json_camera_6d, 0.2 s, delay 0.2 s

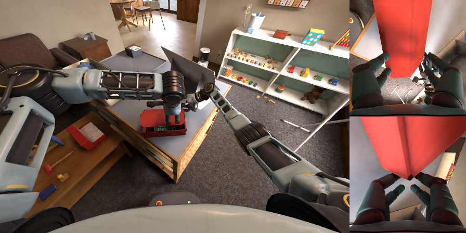R 30 -61 737, -74 33 59, -66 -51 -55, 12, tips 19 -14 131, 19 14 131, -19 14 131, -19 -14 131. L -14 -18 535, -3 28 96, -8 -96 28, 74, tips 18 45 131, 19 -45 131, -19 -45 131, -19 45 131. Base. Head -3 53. Camera 1417, 0 -60 -80
{"right": {"position": [0.030, -0.061, 0.737], "rotation": [-0.122, 0.792, -0.598, -0.662, -0.514, -0.546], "gripper": 0.012, "thumb": [0.019, -0.014, 0.131], "index": [0.019, 0.014, 0.131], "middle": [-0.019, 0.014, 0.131], "ring": [-0.019, -0.014, 0.131]}, "left": {"position": [-0.014, -0.018, 0.535], "rotation": [-0.996, 0.065, -0.054, -0.078, -0.958, 0.277], "gripper": 0.074, "thumb": [0.018, 0.045, 0.131], "index": [0.019, -0.045, 0.131], "middle": [-0.019, -0.045, 0.131], "ring": [-0.019, 0.045, 0.131]}, "base": [0.000, 0.000, 0.000], "head": [-0.051, 0.919]}

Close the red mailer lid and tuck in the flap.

{"right": {"position": [0.030, -0.061, 0.737], "rotation": [-0.121, 0.792, -0.598, -0.663, -0.513, -0.545], "gripper": 0.012, "thumb": [0.019, -0.015, 0.131], "index": [0.019, 0.014, 0.131], "middle": [-0.019, 0.014, 0.131], "ring": [-0.019, -0.014, 0.131]}, "left": {"position": [-0.014, -0.013, 0.544], "rotation": [-0.996, 0.066, -0.054, -0.078, -0.958, 0.277], "gripper": 0.074, "thumb": [0.018, 0.046, 0.131], "index": [0.019, -0.045, 0.130], "middle": [-0.019, -0.044, 0.132], "ring": [-0.019, 0.045, 0.131]}, "base": [0.000, 0.000, 0.000], "head": [-0.050, 0.919]}
